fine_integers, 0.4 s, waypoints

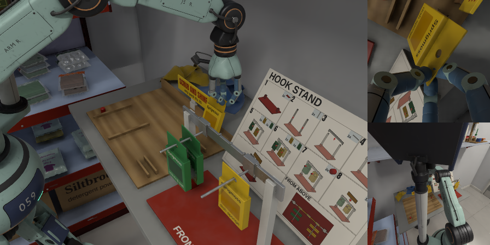R 525 351 163, 0 0 -100, 70 72 0, 4, tips 0 -4 144, 10 9 149, -9 9 149. Base. Camera 641 -471 672, -23 78 -58, 97 25 -4
52548,35103,16320,11828,29069,-59,408,0,-423,14408,971,862,14890,-949,874,14886,0,0,0

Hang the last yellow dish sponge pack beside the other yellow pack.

41945,24461,20982,11234,27959,4126,0,0,603,13764,846,284,14745,-805,282,14738,-6,0,0
